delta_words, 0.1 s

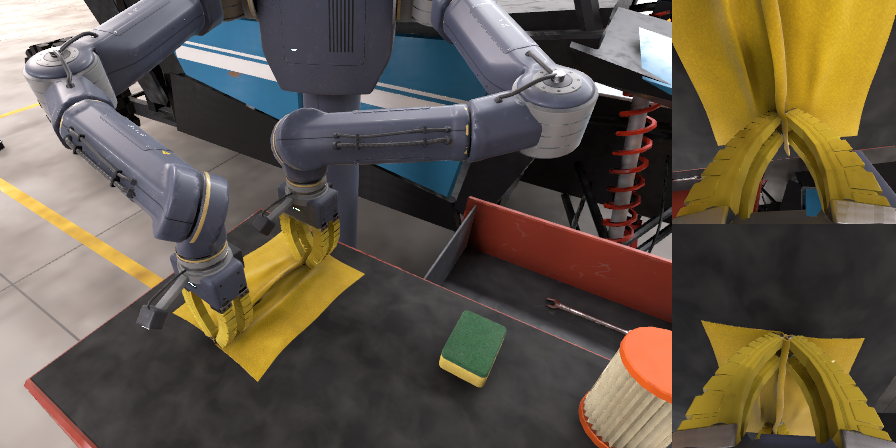R -175 522 397, 0 100 0, -79 0 61, 3. L -51 522 560, 0 100 0, -79 0 61, 3. Camera 1429, -1 62 78, 100 1 0

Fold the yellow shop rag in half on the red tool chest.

R right 1 up 6 away 2 tipaway 0 close 3 L up 8 near 2 tipaway 0 open 2
